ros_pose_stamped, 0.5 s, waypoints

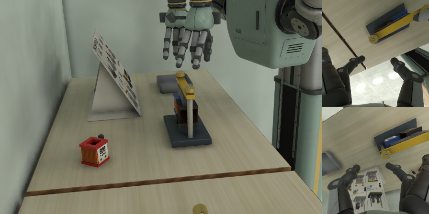R 368 -44 236, -1 -1 -100, 56 83 -1, 62, tips 0 -47 145, 23 102 129, 0 33 147, -23 102 129. L 396 173 259, 0 -1 -100, -74 -67 1, 62, tips 0 47 145, 23 -103 129, 0 -33 147, -23 -103 129. Base. Camera 881 1134 517, -33 -88 -34, -93 37 -5
right_pose: {position: {x: 0.3681, y: -0.0445, z: 0.2358}, orientation: {x: -0.291, y: -0.957, z: 0.004, w: 0.006}}
right_gripper: {position: 0.0619}
right_thumb: {thumb_x: 0.0000, thumb_y: -0.0470, thumb_z: 0.1453}
right_index: {index_x: 0.0230, index_y: 0.1023, index_z: 0.1289}
right_middle: {middle_x: 0.0000, middle_y: 0.0326, middle_z: 0.1467}
right_ring: {ring_x: -0.0230, ring_y: 0.1023, ring_z: 0.1289}
left_pose: {position: {x: 0.3962, y: 0.1733, z: 0.2587}, orientation: {x: 0.915, y: -0.403, z: -0.001, w: 0.003}}
left_gripper: {position: 0.0623}
left_thumb: {thumb_x: 0.0000, thumb_y: 0.0470, thumb_z: 0.1451}
left_index: {index_x: 0.0230, index_y: -0.1028, index_z: 0.1289}
left_middle: {middle_x: 0.0000, middle_y: -0.0331, middle_z: 0.1469}
left_ring: {ring_x: -0.0230, ring_y: -0.1028, ring_z: 0.1289}
base: {forward: 0.0000, left: 0.0000, turn_left: 0.000}

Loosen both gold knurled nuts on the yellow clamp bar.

right_pose: {position: {x: 0.3726, y: -0.0260, z: 0.2289}, orientation: {x: -0.295, y: -0.956, z: 0.005, w: 0.006}}
right_gripper: {position: 0.0403}
right_thumb: {thumb_x: 0.0000, thumb_y: -0.0308, thumb_z: 0.1449}
right_index: {index_x: 0.0230, index_y: 0.1024, index_z: 0.1293}
right_middle: {middle_x: 0.0000, middle_y: 0.0230, middle_z: 0.1452}
right_ring: {ring_x: -0.0230, ring_y: 0.1024, ring_z: 0.1293}
left_pose: {position: {x: 0.4113, y: 0.1626, z: 0.2415}, orientation: {x: 0.915, y: -0.403, z: 0.000, w: 0.004}}
left_gripper: {position: 0.0424}
left_thumb: {thumb_x: 0.0000, thumb_y: 0.0322, thumb_z: 0.1446}
left_index: {index_x: 0.0230, index_y: -0.1017, index_z: 0.1299}
left_middle: {middle_x: 0.0000, middle_y: -0.0228, middle_z: 0.1454}
left_ring: {ring_x: -0.0230, ring_y: -0.1017, ring_z: 0.1299}
base: {forward: 0.0000, left: 0.0001, turn_left: 0.000}
